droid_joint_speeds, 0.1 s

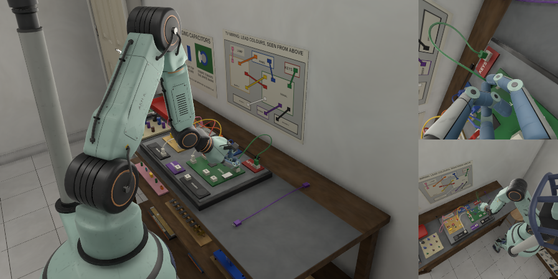R joints -31 35 133 -142 41 -10, 479 185 81, 73 0 -68, -68 1 -73, 13, tips 0 28 101, 8 0 146, -7 -1 145. Torso joints 320. Base. Camera -115 -676 758, 43 76 -49, 84 -53 -8

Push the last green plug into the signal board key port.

[0.00, 0.09, -0.01, -0.05, 0.07, 0.08, 0.92, 0.000, -0.003, -0.020, -0.007, 0.013, -0.008, 0.003, 0.018, -0.006, 0.000, 0.000, 0.000, 0.00]
